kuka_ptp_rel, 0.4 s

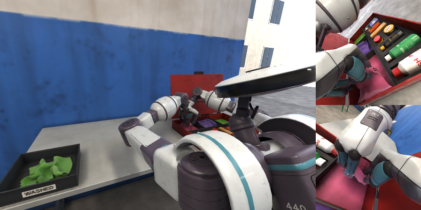R joints 114 46 -65 76 110 -82 -63, 843 -252 899, 7 2 -100, 0 100 2, 0, tips 24 41 154, 32 62 155, 6 60 154. L joints 116 10 -71 84 82 -67 -23, 761 -253 899, 19 -1 -98, 1 100 -1, 7, tips 20 -41 154, 30 -68 155, 5 -69 156. Torso joints 276. Base. Camera -121 438 1361, 87 -40 -28, -41 -91 2

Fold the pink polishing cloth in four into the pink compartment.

R: PTP_REL {A1 -0.56, A2 1.95, A3 -0.66, A4 -1.45, A5 1.17, A6 -0.31, A7 -3.53}
L: PTP_REL {A1 -0.33, A2 -3.62, A3 -1.07, A4 -3.27, A5 -1.49, A6 1.27, A7 0.24}
L: GRIP(0.6)
